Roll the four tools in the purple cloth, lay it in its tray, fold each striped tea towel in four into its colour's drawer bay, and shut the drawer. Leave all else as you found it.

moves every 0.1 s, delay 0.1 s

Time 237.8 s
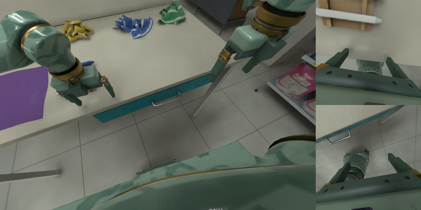C561 R554562310500600500595501530110e619496280 L442587303501600500595499531110e383531260 E482562

hold
E510493
E535477
E569455
E599436
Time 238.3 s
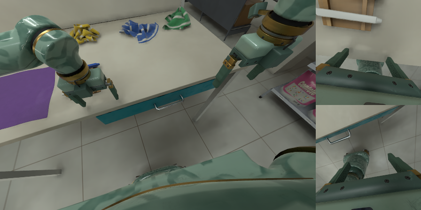C557 R562563301500600500598500519110e623497264 L450588308501600500598499519110e387532272 E489557

E614426
E610428
E587443
hold
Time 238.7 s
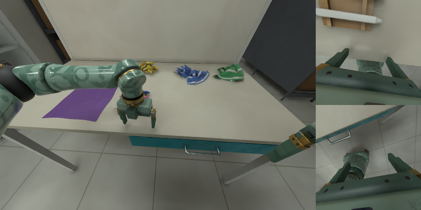C540 R586569263499600500596500473110e624502203 L488594318500600500597499474110e416538314 E515540

hold
hold
hold
hold
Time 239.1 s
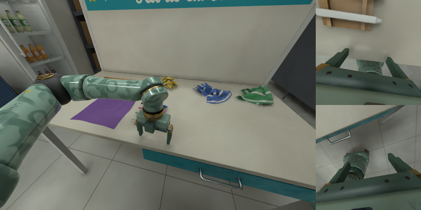C537 R588570255499600500594500465110e621504192 L496595318500600500594499466110e423539320 E520537

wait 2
E504500
E522503
E553509
E587515
E616519
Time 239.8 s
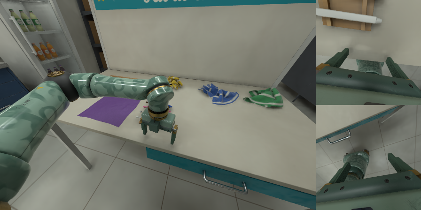C537 R590570248499600500591500458110e618503182 L503595318500600499591499459110e431539326 E525538

E631522
E632522
E617520
E587515
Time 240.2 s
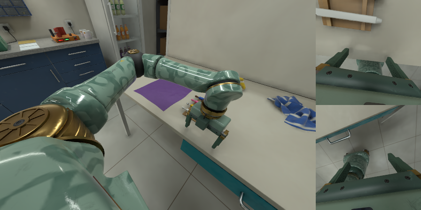C542 R588568202499600500559500419110e580502131 L546593306500600499559499419110e487537348 E554543

E551508
hold
hold
hold
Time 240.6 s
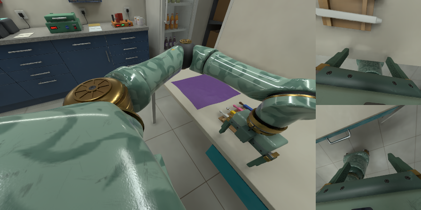C545 R575567177500600500532500405110e547501112 L566592289500600499533499406110e523536347 E571546

hold
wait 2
R499498500 L499498500
R499494500e496489502 L499493500e498489499
R499486499500500499500e492477504 L499486500500500499500e496478497
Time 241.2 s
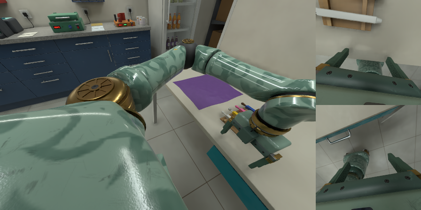C545 R575567177499600500531501405110e546501112 L566592289500600499532499405110e523536347 E572546

R498479499e490468505 L499478499e494470495
R497474499e489466505 L498473499e493467494
R499474500e491468505 L499474500e493468494
R500477500e493472504 L499478500e494473495
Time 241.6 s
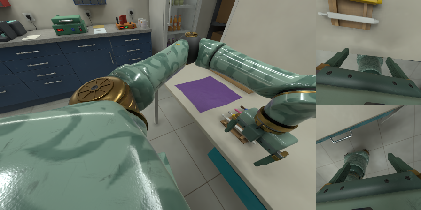C545 R579565178500600500531500405110e546497115 L571590290501600499532499405110e525532347 E572546

R500480500e494474504 L500480500e494475495
R499482500e495476503 L500482500e495477495
R499483500e496477503 L500482500e495479495
R500482500e497477503 L499482500e495479495
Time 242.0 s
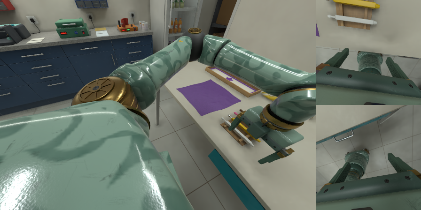C545 R583565179500600500531500405110e548493118 L575590291501600499532499405110e527529346 E572546

R500480500e496475503 L499481500e495476495
R500479500e496474504 L500480500e495475494
R500480500e497474505 L500480500e495475494
R500483500e498475505 L500483500e496476494
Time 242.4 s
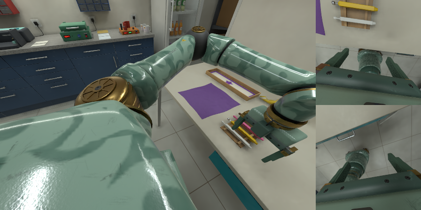C545 R587566181500600500531500405110e551492121 L579590293501600499532499405110e529528345 E572546

R501489500e501479505 L500489500e497481495
R501496500500500501500e502489503 L500497500500500501500e499491497
L500500500
L501500501500500500500
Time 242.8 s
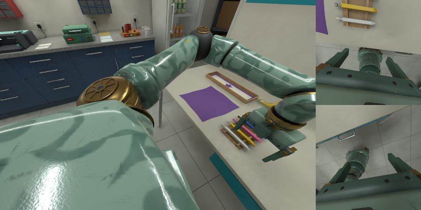C545 R590569182499600500531500405110e554490124 L582594293499600499532500405110e531527344 E572546

hold
hold
B500501500
B502506501
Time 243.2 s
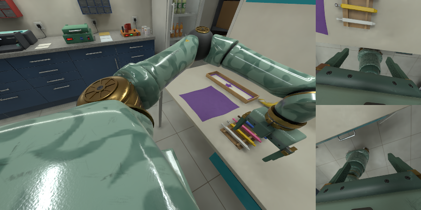C545 R590569182499600500531500405110e553490124 L582593294500600499532499405110e531527344 E572546

B504515502
B507525503
B510534505
B512542506
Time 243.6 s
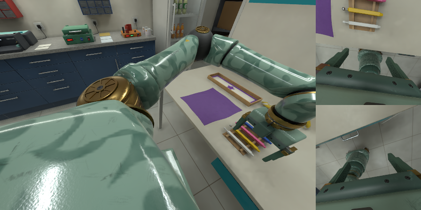C545 R590569182499600500531501405110e553490123 L582593294500600500532500405110e531527342 E572546

B514549507
B516556508
L499500501 B518561508
L499500501 B519565509
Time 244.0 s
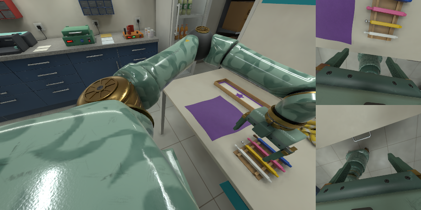C545 R590569182499600500531501405110e553490124 L582593294500600499532500405110e531527344 E572546

B519567510
B519568510
B519567509
B519565509
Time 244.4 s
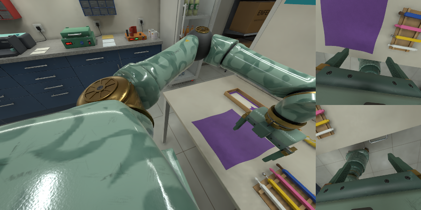C545 R590569182499600500531500405110e553490120 L582593294500600499532499405110e531527340 E572546

B518561508
B516556508
B514550507
B512543506
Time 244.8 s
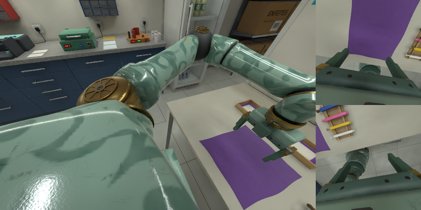C545 R590568182499600500531500405110e553490124 L582593293500600499532499405110e531527343 E572546

B510534505
B508525504
B505516502
hold
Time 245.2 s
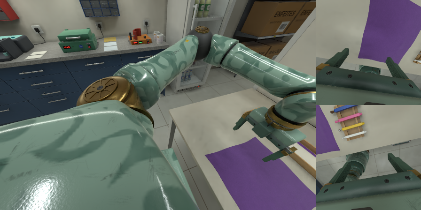C545 R590568182499600500531500405110e553490123 L582593293500600499532499405110e531527342 E572546

hold
hold
hold
hold
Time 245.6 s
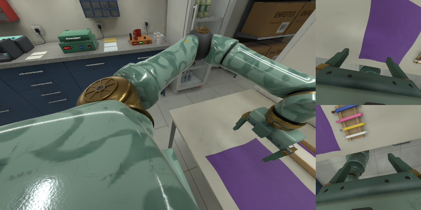C545 R590569182499600500531501405110e553490125 L582593294500600499532500405110e530527344 E572546

hold
hold
E498501
E484501
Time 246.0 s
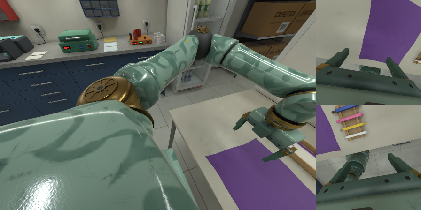C545 R590569182499600500531500405110e553490124 L582593294500600499532499405110e530527344 E572546

E458502
E425503
E393504
E367505
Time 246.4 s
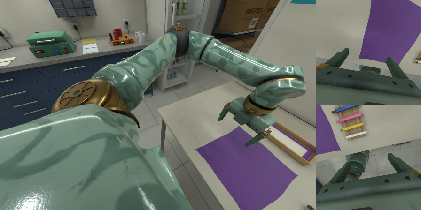C546 R598568200499600500549500413110e573490137 L568593308500600499550499413110e508527348 E560546

E350505
E344506
E348506
E362505
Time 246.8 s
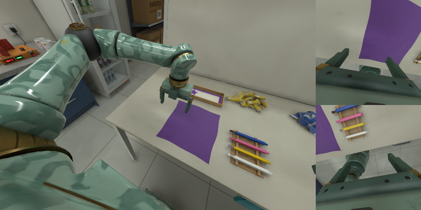C547 R597568264499600500591500458110e614489198 L509593334500600500591499459110e438526331 E524548

E385504
E416503
hold
hold
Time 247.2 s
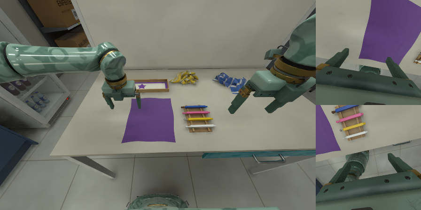C548 R569568307500600499600500507110e615489257 L459592327501600500600499507110e397526289 E496549

hold
hold
hold
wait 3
B503501500
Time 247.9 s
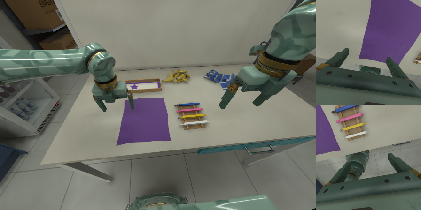C548 R567568309500600499600500509110e615489260 L456592326501600500599499510110e396526287 E494549

B508502500
B514502500
B518502501
B521503501
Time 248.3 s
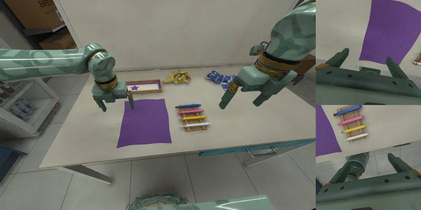C548 R567567309500600499600500509110e615489259 L456592326501600500599499510110e396526286 E494549

B522504500
B522504500
B521503500
B519502500
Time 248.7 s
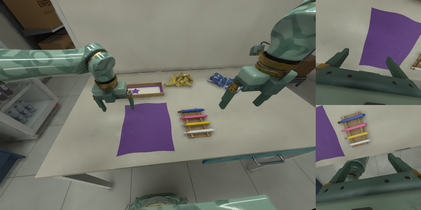C548 R567568309500600499600500509110e615489259 L456592326501600500599499510110e396526286 E494549

B515502501
B510502501
B505501500
hold
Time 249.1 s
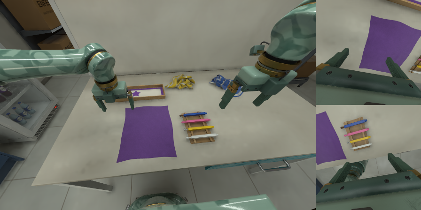C548 R567568309500600499600500509110e615489260 L456592325501600500599499510110e396526286 E494549

hold
hold
hold
R499502501500502500500 L498500500
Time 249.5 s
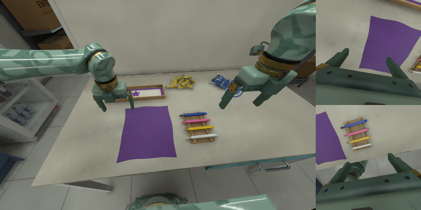C548 R567568309500600499600500509110e615489260 L456592325501600500599499510110e396526287 E494549

R499504502500505500497 L497500501500500500496
R497507503500507500500 L495500502
R496509505500509500496 L493500503500500500494
R496511506500511500500 L492500504
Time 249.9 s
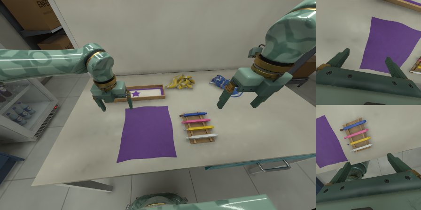C548 R566570310500600499600500502105e614489262 L454592326501600500599499510104e395526286 E494549

R496512506500512500500 L491500504500500500496
R496513507501513500500 L490501504
R495514508501514500495 L489501505500500500496
R495515508500515500500 L489501505
